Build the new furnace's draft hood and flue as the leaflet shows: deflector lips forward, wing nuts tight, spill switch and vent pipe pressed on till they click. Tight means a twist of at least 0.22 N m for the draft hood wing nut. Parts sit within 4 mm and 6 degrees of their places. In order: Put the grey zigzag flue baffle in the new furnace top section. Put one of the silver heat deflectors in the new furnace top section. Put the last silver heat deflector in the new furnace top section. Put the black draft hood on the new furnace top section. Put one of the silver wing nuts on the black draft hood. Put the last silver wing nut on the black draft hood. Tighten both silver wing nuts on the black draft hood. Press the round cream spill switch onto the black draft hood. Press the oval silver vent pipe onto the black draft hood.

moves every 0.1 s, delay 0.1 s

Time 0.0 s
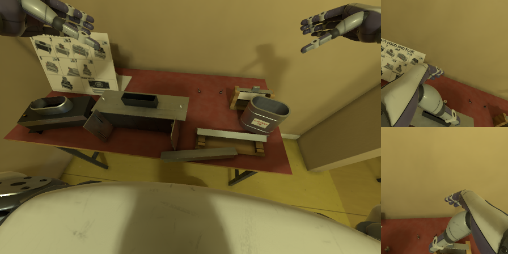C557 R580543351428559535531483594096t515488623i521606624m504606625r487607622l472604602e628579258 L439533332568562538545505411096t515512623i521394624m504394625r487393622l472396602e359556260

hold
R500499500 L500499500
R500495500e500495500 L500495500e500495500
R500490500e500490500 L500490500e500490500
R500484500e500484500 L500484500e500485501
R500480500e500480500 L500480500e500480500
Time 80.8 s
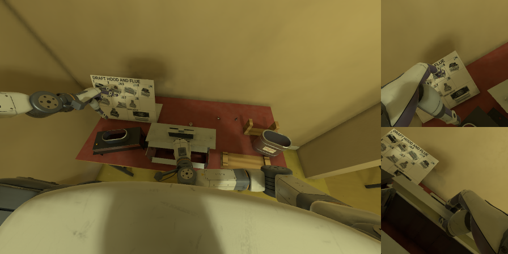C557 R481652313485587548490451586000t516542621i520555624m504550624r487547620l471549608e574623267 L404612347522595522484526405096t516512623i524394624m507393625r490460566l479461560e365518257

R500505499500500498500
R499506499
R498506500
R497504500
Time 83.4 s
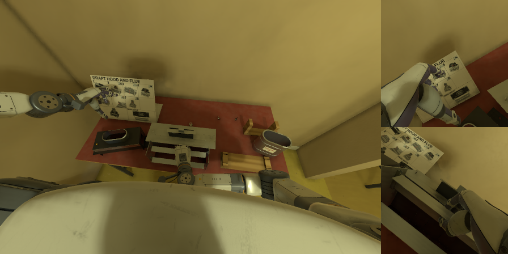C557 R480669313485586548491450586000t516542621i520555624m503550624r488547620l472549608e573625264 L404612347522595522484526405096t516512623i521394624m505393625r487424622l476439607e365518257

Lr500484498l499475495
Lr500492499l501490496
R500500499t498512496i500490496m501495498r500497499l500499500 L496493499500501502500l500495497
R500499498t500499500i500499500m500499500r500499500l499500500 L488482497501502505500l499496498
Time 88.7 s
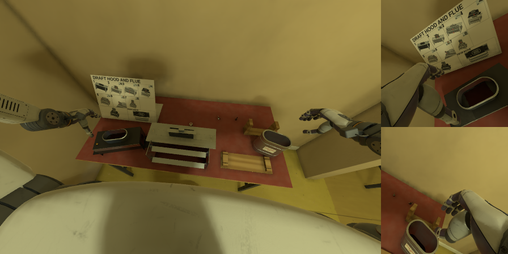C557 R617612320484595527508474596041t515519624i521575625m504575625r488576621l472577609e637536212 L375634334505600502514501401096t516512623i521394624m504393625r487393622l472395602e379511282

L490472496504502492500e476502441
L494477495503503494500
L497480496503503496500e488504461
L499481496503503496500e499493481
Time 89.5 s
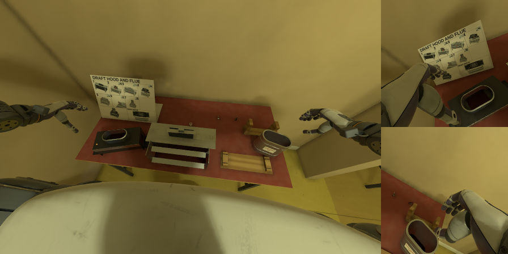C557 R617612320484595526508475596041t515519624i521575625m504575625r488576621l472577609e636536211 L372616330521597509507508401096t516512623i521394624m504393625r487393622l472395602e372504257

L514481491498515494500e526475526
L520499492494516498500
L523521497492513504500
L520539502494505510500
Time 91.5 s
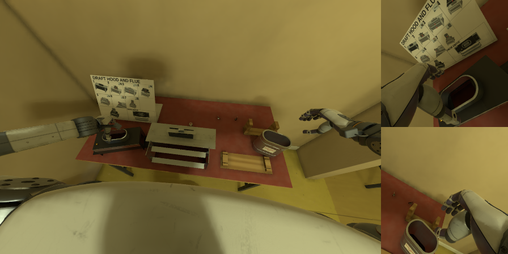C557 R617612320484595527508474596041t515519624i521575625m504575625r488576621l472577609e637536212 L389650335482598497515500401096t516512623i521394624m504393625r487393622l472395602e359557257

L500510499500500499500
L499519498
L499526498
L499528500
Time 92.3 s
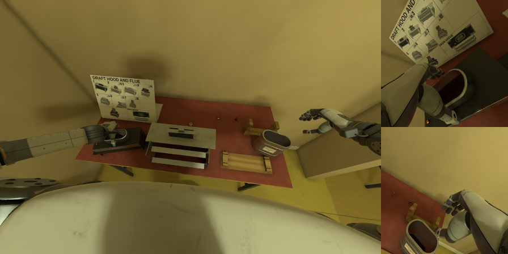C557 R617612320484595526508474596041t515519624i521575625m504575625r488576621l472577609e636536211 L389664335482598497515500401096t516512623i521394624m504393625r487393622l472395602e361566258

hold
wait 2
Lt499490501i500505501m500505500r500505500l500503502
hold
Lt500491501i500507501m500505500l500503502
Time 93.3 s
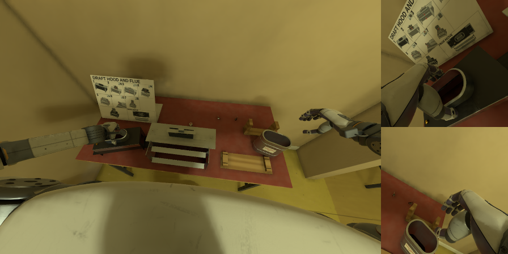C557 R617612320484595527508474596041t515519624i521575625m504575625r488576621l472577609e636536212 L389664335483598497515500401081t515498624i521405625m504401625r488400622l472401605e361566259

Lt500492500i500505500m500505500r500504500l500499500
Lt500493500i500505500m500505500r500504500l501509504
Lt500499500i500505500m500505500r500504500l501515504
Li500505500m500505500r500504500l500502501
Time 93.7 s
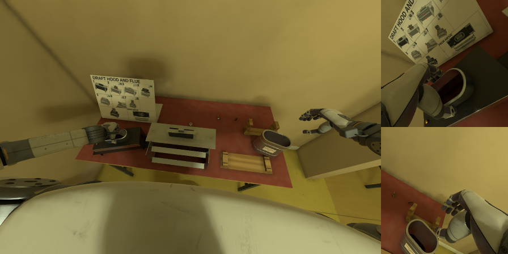C557 R617612320484595527508474596041t515519624i521575625m504575625r488576621l472577609e636536212 L389664335483598497515500401069t515493624i521410625m504407625r488405622l472403606e361566259

Li500505500m500505500r500504500l500504500
Li500499500m499505500r500504500l500505500
Lm499505500r500504500l500507501
L500500500t500492500i500504500m500501500r500508500
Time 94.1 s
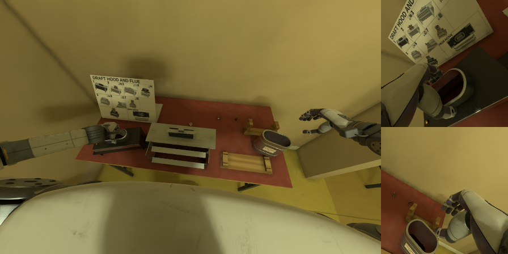C557 R617612320484595526508474596041t515519624i521575625m504575625r488576621l472577609e636536211 L389664335483598497515500401066t515494624i521413625m504413625r488410622l473414609e361566258

Lt501476498i500513499m500505499r500507500
Lt502461493i500521498m500510498
Lt503456490i500522498m500512498r500505499
Lt503456489i499523497m500513498l500502500
L500498500
L500489500r500506500
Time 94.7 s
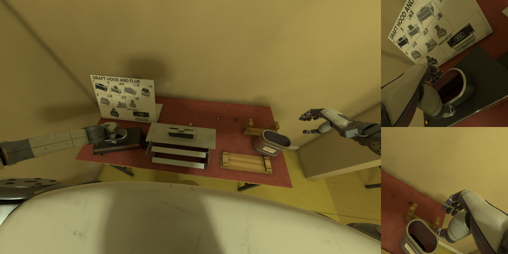C557 R617612320484595527508474596041t515519624i521575625m504575625r488576621l472577609e636536212 L389664335483598497515500401062t515491624i521415625m504414625r488414621l472416609e361566259

L500479501i500524497m501514498
L500469501
L500465500
L501475499t501457489l500502500
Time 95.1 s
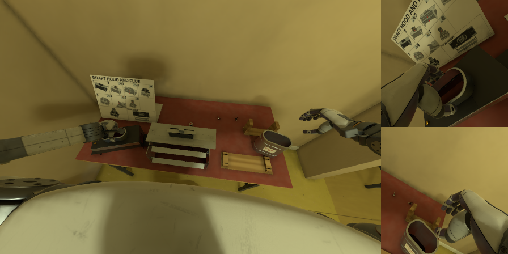C558 R617612320484595526508475596041t515519624i521575625m504575625r488576621l472577609e637536211 L389659334483598497515499401062t517491625i521414625m504414625r487414622l472418609e360562257

L501487500
hold
hold
hold
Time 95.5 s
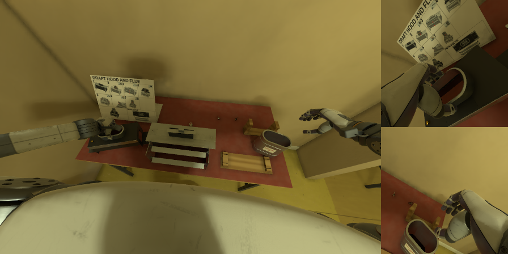C557 R617612320484595526508475596041t515519624i521575625m504575625r488576621l472577609e637536211 L389653334483598497515500401062t517491625i521414625m504414625r487414622l472419609e359558257

L496490513499499501500
L491481526499498503500t500457489l501501500
L487469539498497504500
L488462541498497504500
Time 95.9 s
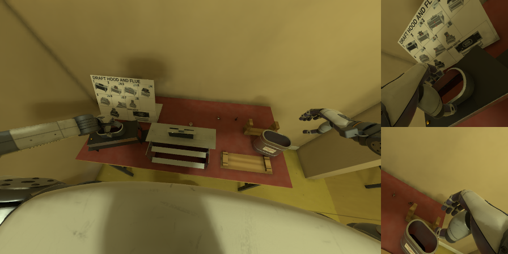C557 R617612320484595527508474596041t515519624i521575625m504575625r488576621l472577609e637536212 L387651339481598496517499401062t517491625i521414625m504414625r487414622l472419609e360560258

L494452538498499503500
L503445530499502502500
L515442521499505500500
L527444513500508498500t499457489r501506500
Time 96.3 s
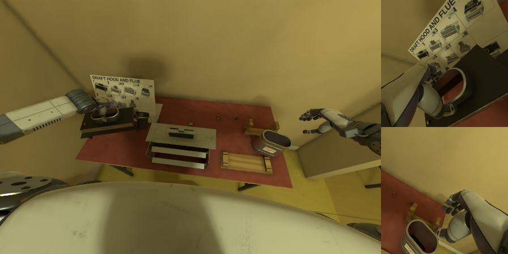C558 R617612320484595526508475596041t515519624i521575625m504575625r488576621l472577609e637536211 L385632354478597492517496402062t517491625i521414625m504414625r487414622l473419609e361562263

L540450507501510497500
L547456504501511497500
L553464501500512497500
L556470499500512497500
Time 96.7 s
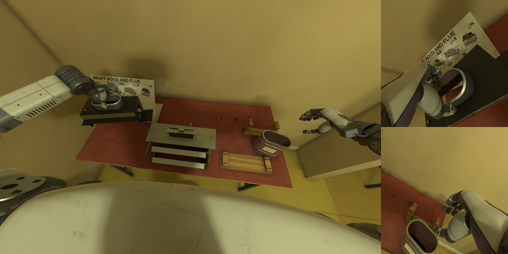C557 R617612320484595526508475596041t515519624i521575625m504575625r488576621l472577609e637536211 L400614358480598496504496400062t516491625i521414625m504414626r488414622l473419609e363564267

L559477497500512498500e513515526
L561482497501511498500e516517529
L562486496501510499500e521520533
L563490495500509499500e525522535
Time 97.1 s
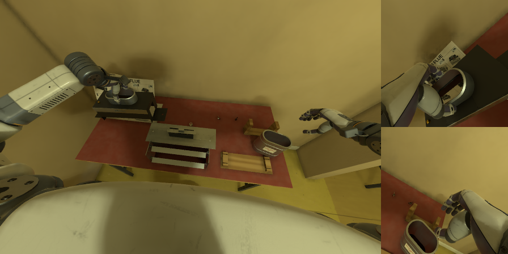C557 R617612320484595526508475596041t515519624i521575625m504575625r488576621l472577609e637536211 L419607357483598498490497401062t515491625i521414625m504414626r488414622l473419609e367569275

L563494493500508499500e529521536
L563497491500507499500e533521536
L563501488500506500500e536521535
L562504486e539520534
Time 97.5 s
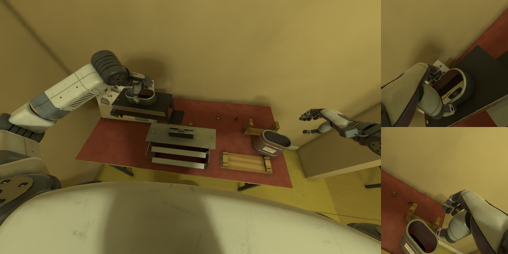C557 R617612320484595526508475596041t515519624i521575625m504575625r488576621l472577609e637536211 L444605355484599501479497402062t515491624i521414625m504414626r488414622l473419609e377578289

L560508482e541520531
L558511477500499501500e544521528
L554514472501496501500e545522523
L549516470501494501500e544522518
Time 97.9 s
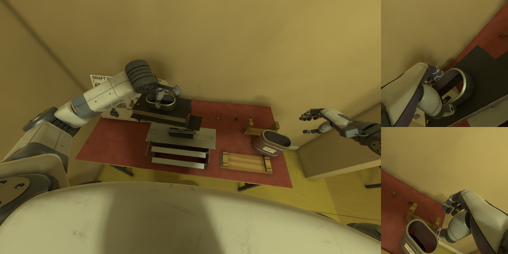C557 R617612320484595526508475596041t515519624i521575625m504575625r488576621l472577609e637536211 L467609349483599501476497403062t515491624i521414625m505414626r488414622l473419609e393586301

L538523472501494500500e535522508
L526529478501496500500e524522499
L514533486501497500500e511519493
L507530492e504514492
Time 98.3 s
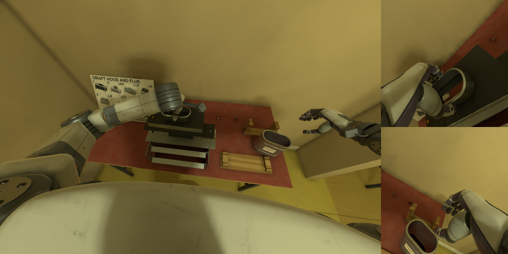C557 R617612320484595526508475596041t515519624i521575625m504575625r488576621l472577609e636536211 L482618339482598501484498401062t515491624i521414625m505414626r488414622l473419609e407595305

L503518497500499500500e501508495
L501506498e500503498
hold
L501497499
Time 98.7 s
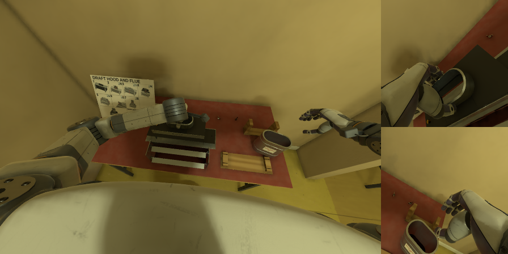C557 R617612320484595526508475596041t515519624i521575625m504575625r488576621l472577609e637536211 L485627337482598501485498401062t515491624i521414625m505414626r488414622l473419609e409599302

hold
hold
hold
L501498499501499501500
L502498498502498502500
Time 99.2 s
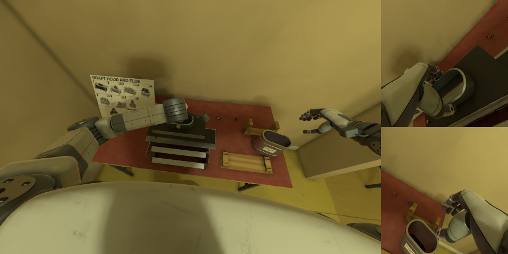C557 R617612320484595526508475596041t515519624i521575625m504575625r488576621l472577609e637536211 L485627337482598501485498401062t515491624i521414625m505414626r488414622l473419609e409599302

hold
L501499499
L500505499
L500511499
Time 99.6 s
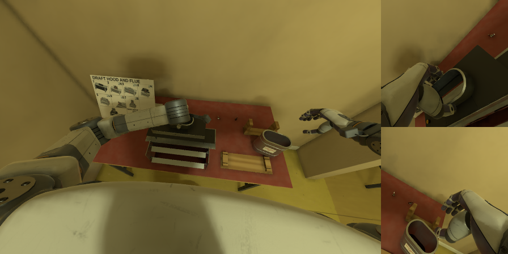C557 R617612320484595526508475596041t515519624i521575625m504575625r488576621l472577609e636536211 L485628336480598502487500401062t515491624i521414625m505414626r488414622l473419609e410599303

L500515499
L500514499
L500508499
L500501500
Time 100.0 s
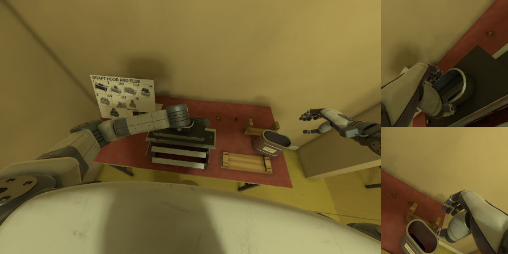C557 R617612320484595526508475596041t515519624i521575625m504575625r488576621l472577609e637536211 L485634336481598502487500401062t515491624i521414625m505414626r488414622l473419609e409601300

hold
hold
hold
Rt500497501i500504501m500496498r500499500
Rt500488502i498514502m500483487r500488495l502494499
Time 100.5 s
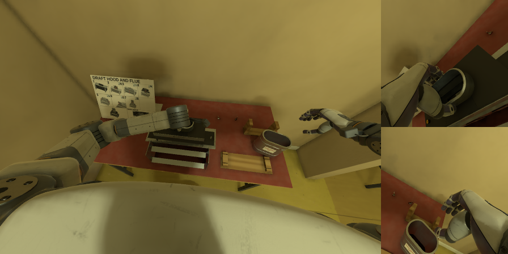C557 R617612320484595527508474596041t515519625i521575625m504575625r488576621l472577609e636536211 L485634336480598502487500401062t515491624i521414625m504414626r488414622l473419609e409601301

Rt500477500i496524500m501470468r502468475l505476491
Rt500474498i495525497m502475458r502466455l507462470
Rt500481497m502487464r503479453l505470457
Rm501498484r502494473l502488464
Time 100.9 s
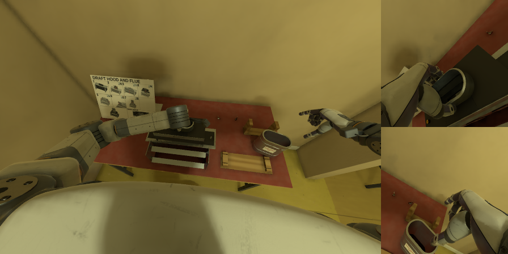C557 R617612320484595527508474596064t515494625i516601625m506544587r490541587l478544590e636536211 L485634337480598502487500401062t515491624i521414625m504414626r488414622l473419609e409601301

Rm500499494r500500491l500499480
Rm500500497r500500498l500501493
Rr499501496l501500496
Lt502457489i499524497r500506499
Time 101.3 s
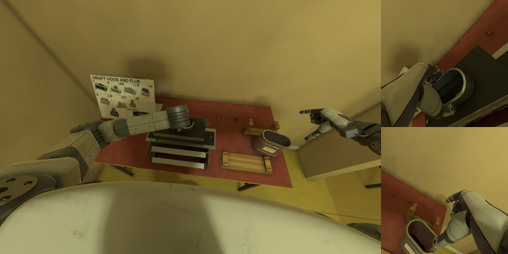C557 R617612320484595527508474596071t515488623i516605624m506543576r490539569l478539561e636536211 L485634336480598502487500401062t515491624i521414625m504414626r488414622l473419609e409601301

R498501501t500505501i499491501r500501498 L500502500t501467493i499518498m500510498r500504500
R491509508499503500500t500511501i499483501 L500501500t500489500i500506500m500504500r500501500
R482519517498506501500t501514501i500484501 L500499500t500501500i500499500m500499500r500499500l500499500
R473528527498509502500t500512500i500487500 L500491500t500503500i500497500m500497500r500497500l500496500
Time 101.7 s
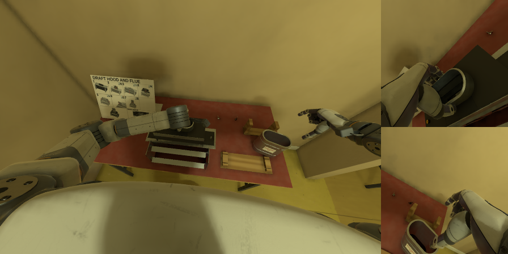C557 R615614322484595526510475596057t515496624i515592625m506544575r490540566l479539559e637539212 L485634337480598502487500401063t515492624i521414625m504413626r488413622l473419609e409602301

R468532532497512502500t500511500i500487500 L500481500t500505500i500495500m500495500r500495500l500495500
R465534534497515502500t500512500i500487500 L500472500t500518498i500484499m500483499r500485500l500485497e503489510
R465534535497517502500t500513500i500488500 L497470500t500522497i500483499m500482500r500483500l500481493e500487510
R465535535497518503500t500511500i500488500 L482477502501500498500t500515498m500487500e482487500
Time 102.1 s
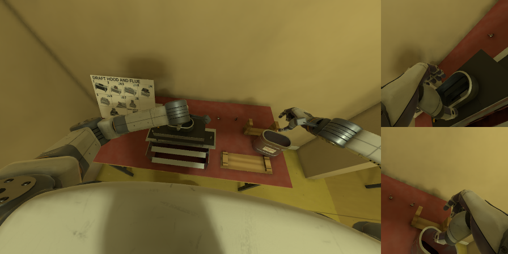C557 R603627334485596525526480594034t515511625i515576625m506544575r490540566l479539559e639557226 L485626336480598503487500401087t515503624i521402625m504402626r488402622l472408608e410600303

R464536535497519504500t500509500i500489500 L464486505502501496500t500505499m500496500l500492496
R463537534497519504500t500509500i500495500 L448493506503501494500
R462536534497520504500t500510500i500496500 L441493506503502493500l499496498
R463536534497520504500t501503499i501495499 L439493506504502492500t500499500
